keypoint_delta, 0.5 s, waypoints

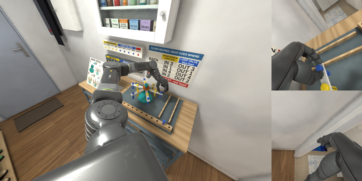R 572 24 -12, -1 100 0, 90 1 43, 96, tips 15 -12 123, 21 106 124, 4 106 125, -13 107 122, -28 104 102. L 207 485 554, 4 100 -5, -90 6 44, 16, tips 15 -31 125, 24 -62 126, 6 -62 125, -10 -42 56, -22 -42 51. Base. Head 65 40. Camera 633, 0 65 76, 100 0 0

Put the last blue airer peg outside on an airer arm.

R500500500 L496491385485499513503501501t500505500i500494499m501495500r500502506l501502507 B500500500
